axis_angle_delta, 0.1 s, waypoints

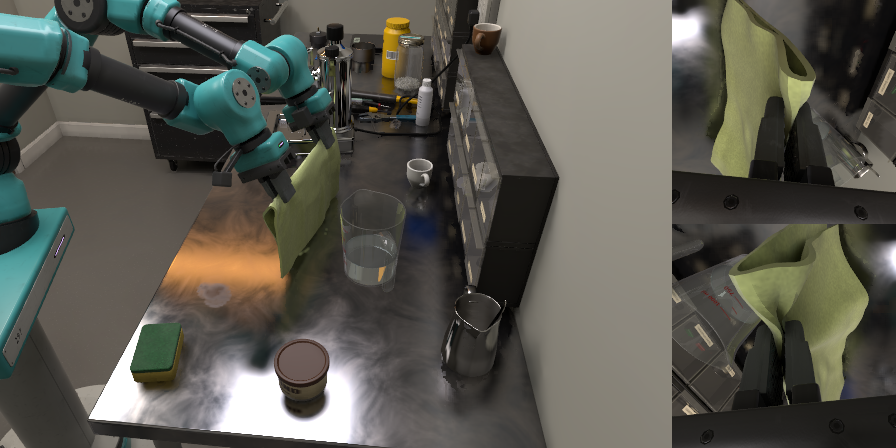R 703 -153 170, 41 -23 -88, -79 39 -47, 7. L 806 49 161, 41 -22 -89, 79 -40 46, 5. Camera 689 -921 678, 11 79 -60, 99 -14 0

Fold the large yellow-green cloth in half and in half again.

right position: 0.0 0.0 0.0; rotation: 0.85 0.40 0.35 0.1; gripper: 0.5
left position: 0.0 0.0 0.0; rotation: 0.35 0.44 0.83 0.6; gripper: 0.4
